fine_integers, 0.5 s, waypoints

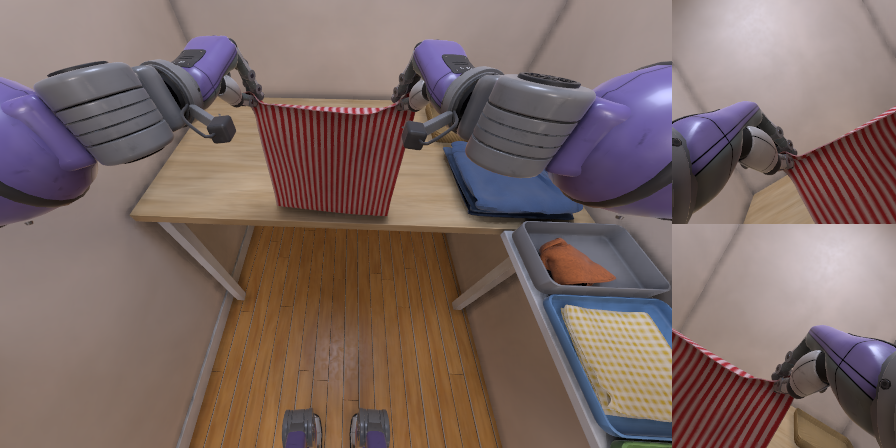R 545 -109 1117, 64 16 -76, 76 5 65, 0, tips 16 40 125, 25 51 126, 4 48 126, -10 43 56. L 556 138 1117, 63 -18 -76, -76 9 -65, 0, tips 15 -41 125, 26 -50 126, 9 -52 127, -10 -43 55. Base. Head 0 54. Camera 156 0 1313, 58 0 -81, 0 -100 0
54546,-10941,111689,17572,19518,8150,0,1598,4050,12505,2472,5126,12605,395,4759,12615,-989,4292,5606,55630,13791,111738,-17085,20033,-8070,0,1524,-4080,12489,2552,-4983,12553,880,-5217,12683,-1002,-4343,5548,0,0,0,-14,9481

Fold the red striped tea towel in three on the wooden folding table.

55725,-10985,110689,18349,19311,7733,0,1735,6104,11675,2127,4075,12206,454,3788,12047,-985,4214,5581,57950,13625,110709,-17016,20771,-7885,0,1649,-6057,11727,2153,-4068,12198,540,-4135,12090,-1001,-4280,5559,21,0,0,-14,9467
